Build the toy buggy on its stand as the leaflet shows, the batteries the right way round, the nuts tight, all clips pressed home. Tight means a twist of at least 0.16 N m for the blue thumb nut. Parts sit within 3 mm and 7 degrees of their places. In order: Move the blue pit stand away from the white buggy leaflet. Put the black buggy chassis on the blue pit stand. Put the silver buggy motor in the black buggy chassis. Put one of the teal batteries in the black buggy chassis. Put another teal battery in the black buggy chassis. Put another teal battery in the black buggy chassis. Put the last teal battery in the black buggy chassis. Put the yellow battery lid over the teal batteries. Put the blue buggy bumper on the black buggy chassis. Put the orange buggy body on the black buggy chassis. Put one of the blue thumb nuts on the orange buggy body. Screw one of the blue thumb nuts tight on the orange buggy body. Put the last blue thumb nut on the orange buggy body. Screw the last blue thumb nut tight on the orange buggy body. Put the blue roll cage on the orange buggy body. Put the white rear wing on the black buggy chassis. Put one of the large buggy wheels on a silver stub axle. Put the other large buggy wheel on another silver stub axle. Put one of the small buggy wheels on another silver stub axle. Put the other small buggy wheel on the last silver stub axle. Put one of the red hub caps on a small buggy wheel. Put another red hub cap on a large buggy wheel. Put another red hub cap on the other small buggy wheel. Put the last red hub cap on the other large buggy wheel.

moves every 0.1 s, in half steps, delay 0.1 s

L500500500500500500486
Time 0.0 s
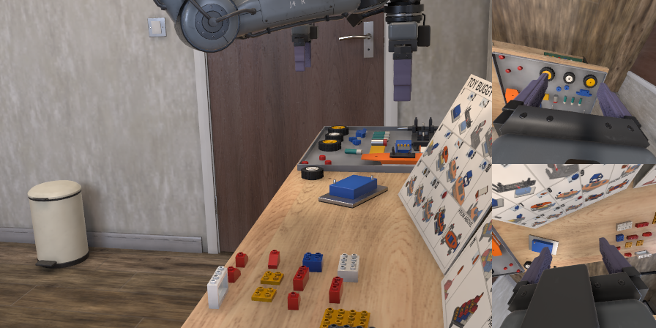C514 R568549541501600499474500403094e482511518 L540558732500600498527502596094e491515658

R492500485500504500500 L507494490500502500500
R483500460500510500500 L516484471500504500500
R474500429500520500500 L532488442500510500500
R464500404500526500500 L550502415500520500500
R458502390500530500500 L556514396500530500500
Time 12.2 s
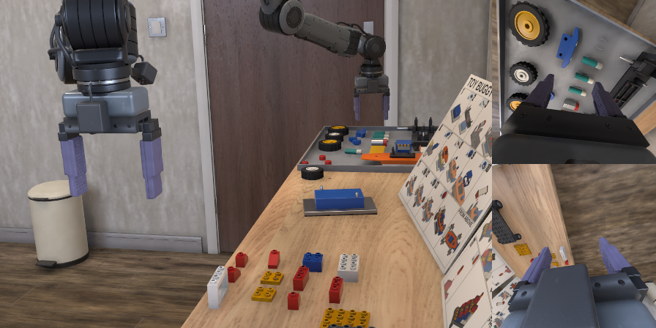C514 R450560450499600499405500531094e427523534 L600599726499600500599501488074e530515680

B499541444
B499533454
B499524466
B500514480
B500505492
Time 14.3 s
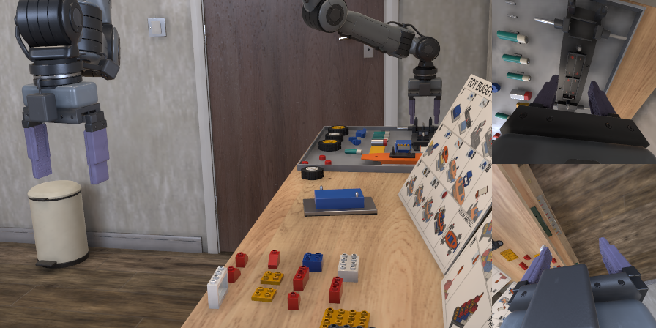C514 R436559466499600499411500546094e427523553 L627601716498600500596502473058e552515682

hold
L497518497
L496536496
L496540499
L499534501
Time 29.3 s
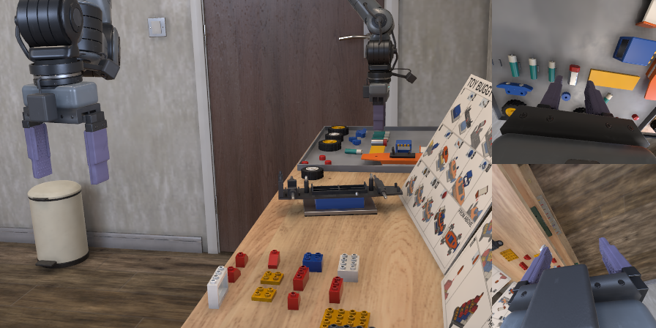C514 R436560466499600499411500546094e427523553 L593600704499600502471501404039e552471727

L500516500
L500532503500496500500e491530489
L500538503
L499538501
L501532501
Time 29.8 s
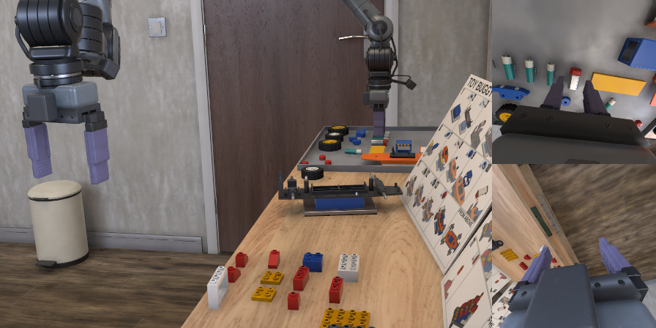C514 R436559466499600499411500546094e427523553 L593606705499600502473501404039e552476725

L500524500
L500512500
hold
hold
L500500500
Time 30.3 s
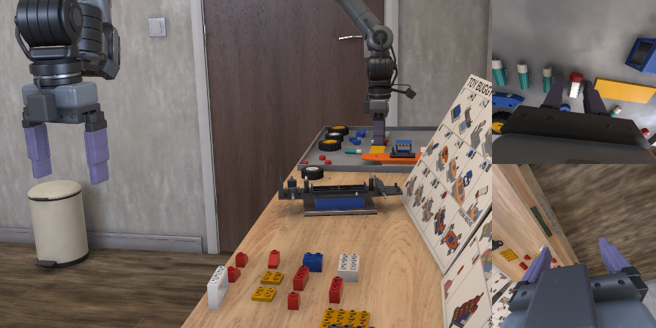C514 R436560466499600499411500546094e427523553 L593612705499600502472501404039e552481723

hold
hold
L500500500500500500474
hold
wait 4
L500498500
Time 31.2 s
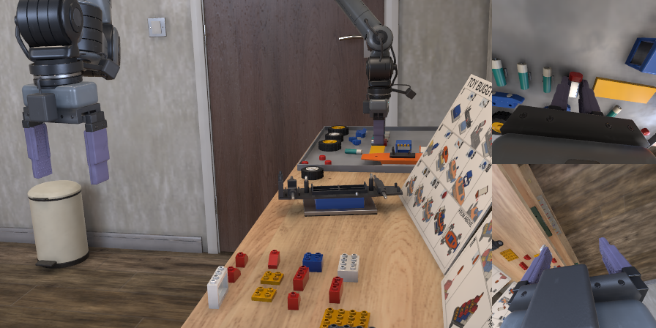C514 R436560466499600499411500546094e427523553 L593612705499600502472501404023e552481723

L497482492501496499500
L489460479501492499500
L472452454500478500500
L455456425499460501500e460496517
L443466406499446501500e448522506
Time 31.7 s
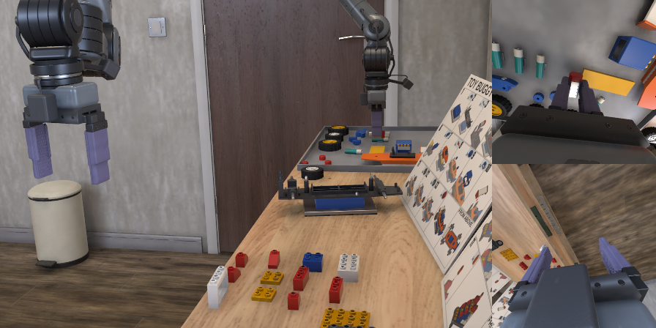C514 R436560466499600499411500546094e427523553 L589603698500600502485502401023e549476726

L440472394500434500500e443542493
L444474393500428500500
L449476397500426500500
L449480403500426500500
L447482404500424500500
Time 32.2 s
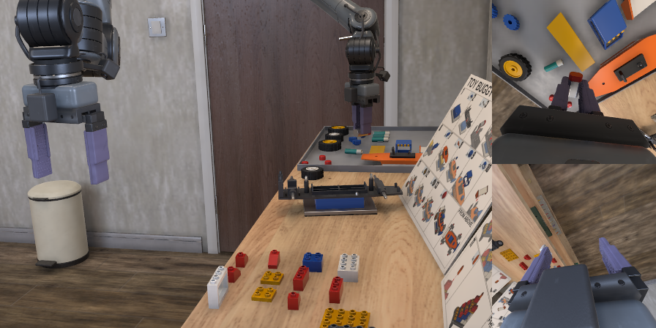C514 R436559466499600499411500546094e426523553 L572595670499600501549502413023e534487724

L446482406499424501500e437570444
L443484403499426501500e431572430
L440486397500428500500e428570419
L438486393500432500500e423564406
L438490390500442500500e436548413
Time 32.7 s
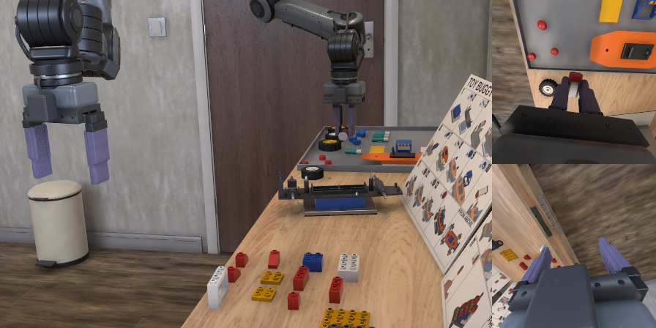C514 R436560466499600499411500546094e426523553 L555591642499600500594501466023e516506707

L438494387501456501500e469534433
L441494387500476500500e507526452
L440496389500490500500e533526459
L438496393e539528452
L436496393e539528441
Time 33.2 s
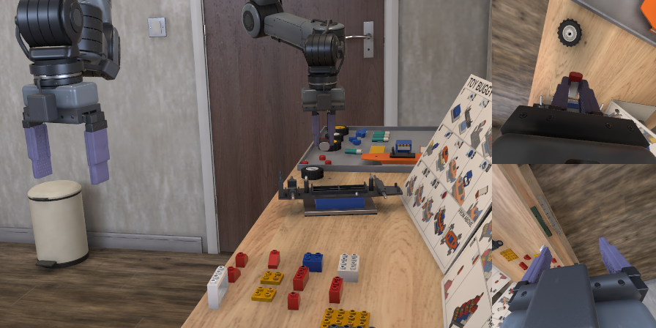C514 R436560466499600499411500546094e426523553 L538589610498600501600502494023e511516689

L437498392e534528428
L441502390e530526416
L446506397e525522414
L452508411e523514423
L464510439e518508443
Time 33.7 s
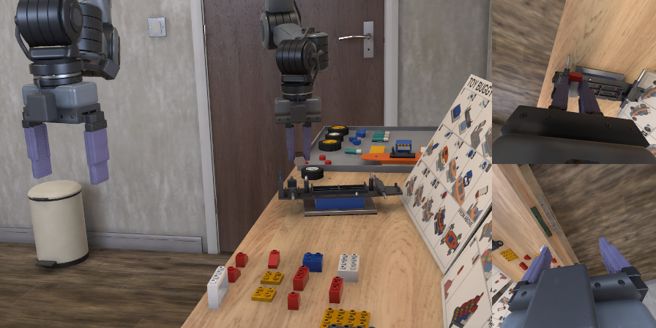C514 R436559466499600499411500546094e426523553 L521590581498600500600502494023e521524668

L479512464e514504464
L491508483
hold
hold
hold
hold
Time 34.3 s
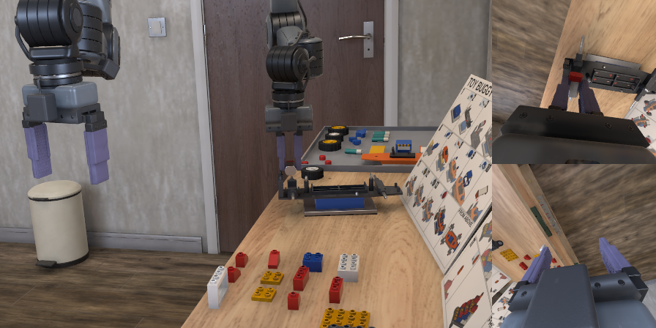C514 R436560466499600499411500546094e427523553 L517591573498600500600502494023e523525659

L503512503499500499500
L506524505
L506526505
L501520501499500501500
L500510500
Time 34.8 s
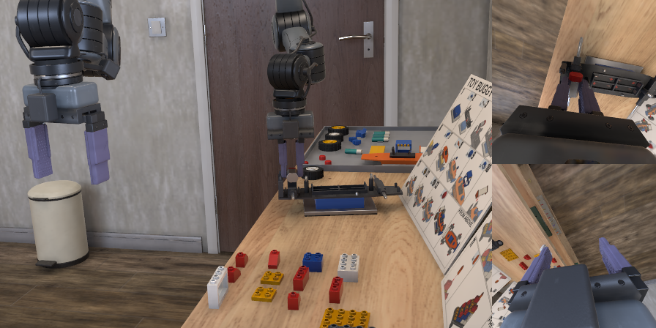C514 R436560466499600499411500546094e427523553 L518596574499600499600501494023e527524659

hold
hold
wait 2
L499502499
L499504499
L499506499
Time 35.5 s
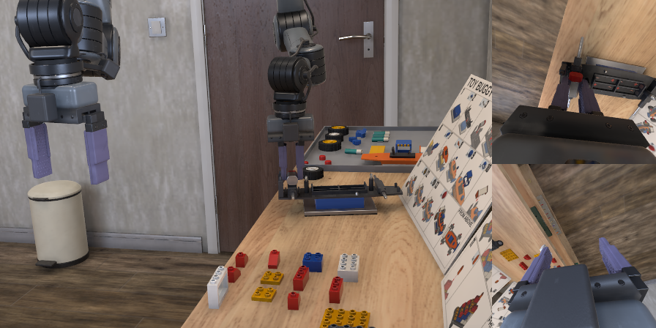C514 R436560466499600499411500546094e427523553 L518597574498600499600502494023e528524659

L500506500
L500506500
L500506500
L500504500
L500502500
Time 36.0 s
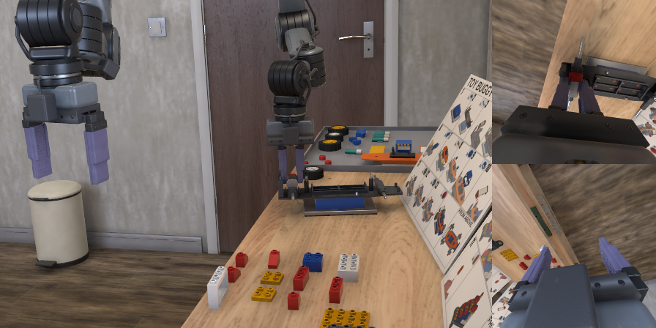C514 R436560466499600499411500546094e427523553 L518599574498600499600502494023e530524659

hold
hold
L499504501
L497510500
L500512500
L501510501
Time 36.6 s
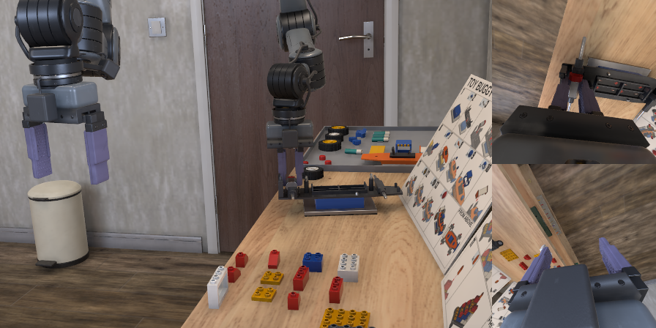C514 R436560466499600499411500546094e427523553 L517601574498600499600502494023e531524658

L503510503
L503510503
L501510501
L500510503501500499500
hold
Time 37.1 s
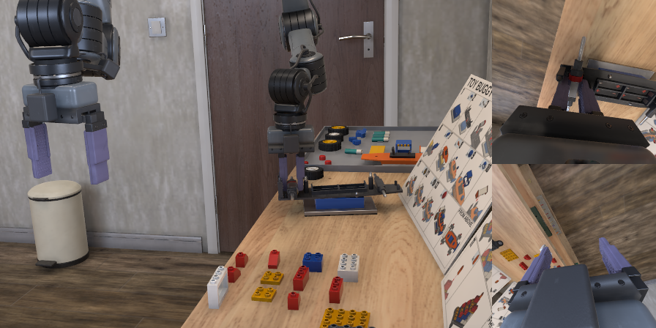C514 R436559466499600499411500546094e427523553 L518604574499600499600501494023e532524658

L501504501
L500498500
L500496497
L498496496
hold
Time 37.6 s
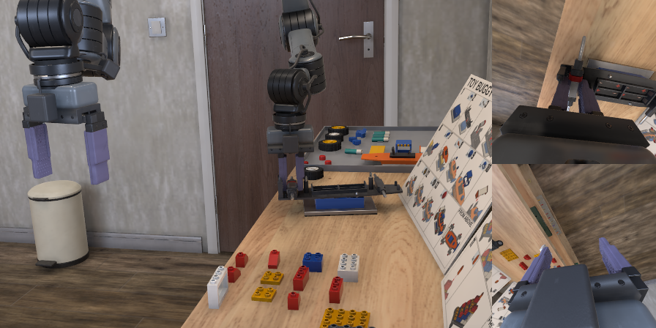C514 R436560466499600499411500546094e427523553 L518603574499600500600501494023e532524657

hold
hold
L501504496
L504508493499500501500
L503508494
L504510496
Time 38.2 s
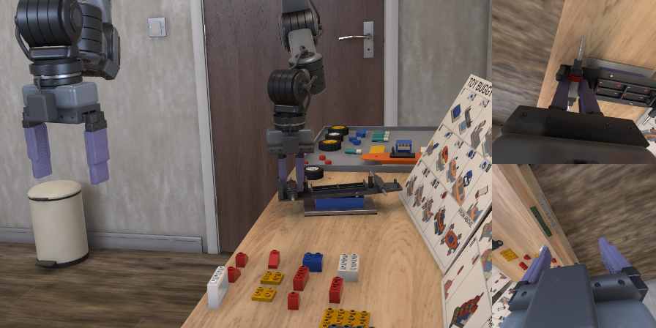C514 R436560466499600499411500546094e427523553 L518604574499600499600501494023e532524657

hold
L504506496
L501500499
L499496501
L497494500
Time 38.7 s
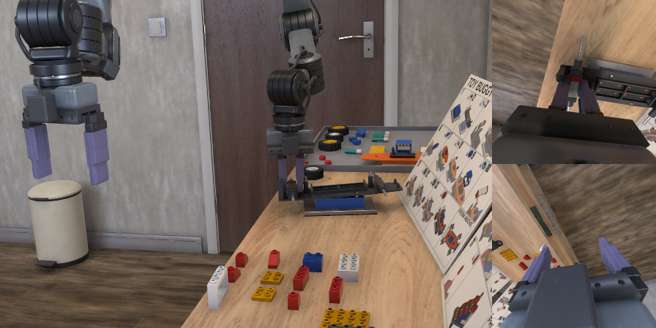C514 R436560466499600499411500546094e427523553 L518604574499600499600501494023e532524657

hold
hold
L500500500500500500500
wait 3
L500500500500500500514
L500500500500500500504
hold
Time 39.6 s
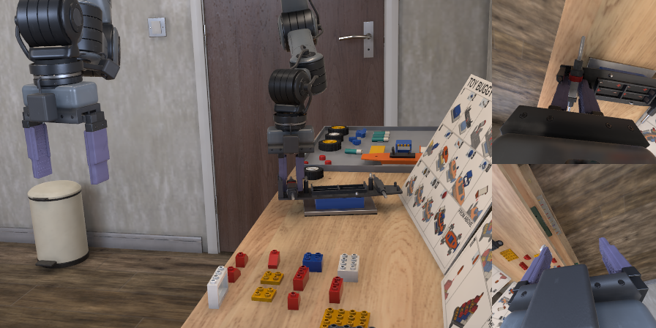C514 R436559466499600499411500546094e427523553 L517603574498600499600502494023e531524657

hold
hold
hold
hold
hold
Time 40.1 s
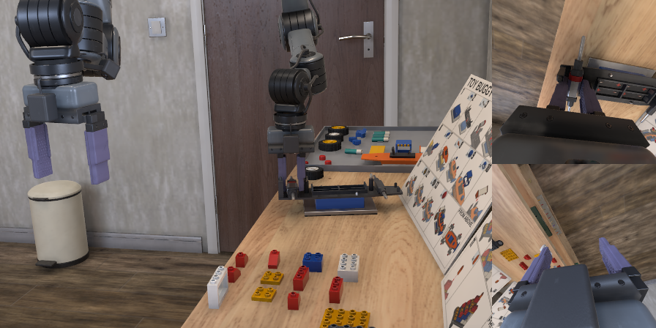C514 R436560466499600499411500546094e427523553 L518603574498600499600502494027e531524657

L499490501
L499464501499498499500
L502440510499500499500
L511432527
L524442550500506500500
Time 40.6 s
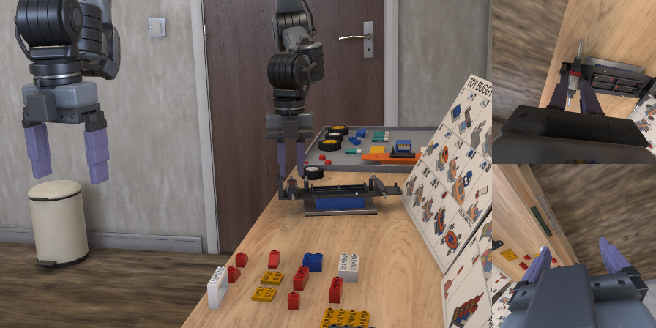C514 R436559466499600499411500546094e427523553 L518594575498600498600502494027e528524660

L544462579501516499500
L559482601503524500500
L560492611501530501500
L558496614500536500500
L560498614501540499500
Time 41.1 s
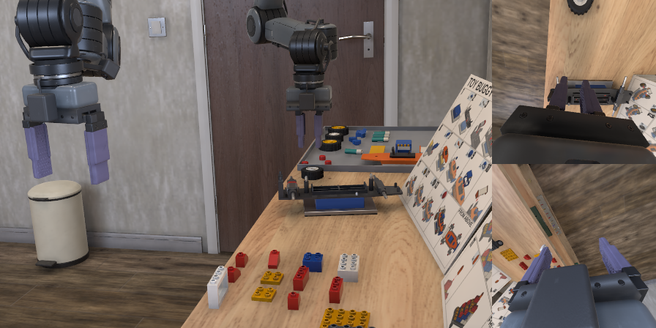C514 R436559466499600499411500546094e427523553 L533586604497600499595502470027e511519683

L563500614501544499500
L560502614501546499500
L559506616501548499500e481478537
L560508617500548500500e512474555
L560508617500550500500e548460583
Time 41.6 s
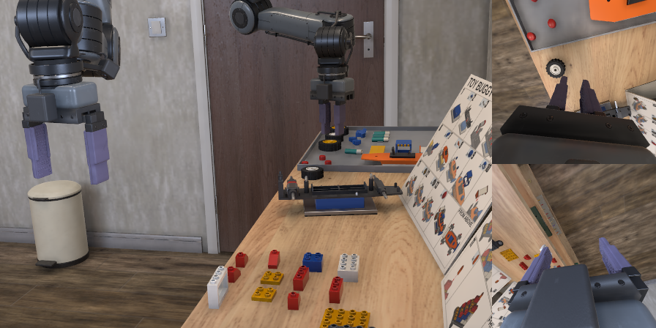C514 R436559466499600499411500546094e427523553 L551587636498600499573501431027e505512696

L563508617501552499500e561444596
L562510615501550499500e542444578
L559510613500550500500e532444565
L556512610500550500500e533442558
L557516611500548500500e534444551
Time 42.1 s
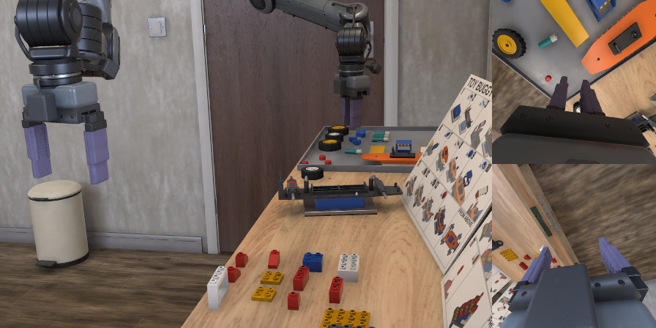C514 R436559466499600499411500546094e427523553 L567589665498600501536502407027e515499714

L557520611500546500500e537452543
L559524607501544499500e539458534
L560524608501542499500e543464524
L563526611499538499500e547468517
L560528606499534499500e550478508
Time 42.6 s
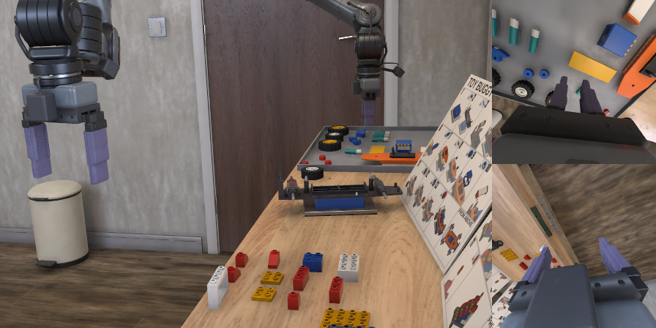C514 R436559466499600499411500546094e427523553 L586596699499600501490501400027e530485726

L553526596501528499500e548486501
L539522575501520499500e541494497
L526516552500512500500
L515508528500506500500
L507502510
